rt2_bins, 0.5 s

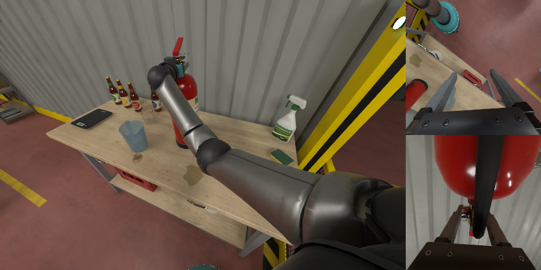R 699 -177 423, 87 -48 -8, 48 88 -4, 47. L 418 349 395, 0 0 -100, 0 100 0, 80. Camera 87 -32 579, 69 -28 -66, -38 -93 0

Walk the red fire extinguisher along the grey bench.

0 145 137 130 122 137 136 137 128 128 128 128 128 128 0
